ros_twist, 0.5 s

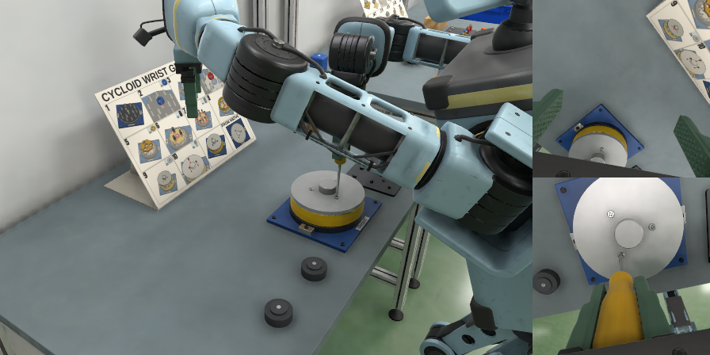R 356 38 191, 0 0 -100, -1 -100 0, 27. L 618 188 301, 0 0 -100, 60 -80 0, 110. Base. Camera 12 855 688, 46 -70 -54, -84 -54 0

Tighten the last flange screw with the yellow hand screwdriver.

right_twist: {linear: {x: -0.001, y: -0.001, z: 0.000}, angular: {x: 0.00, y: 0.00, z: 1.43}}
right_gripper: {position: 0.000}
left_twist: {linear: {x: 0.000, y: 0.000, z: 0.000}, angular: {x: 0.00, y: 0.00, z: 0.00}}
left_gripper: {position: 0.110}
cmd_vel: {linear: {x: 0.000, y: 0.000}, angular: {z: 0.000}}
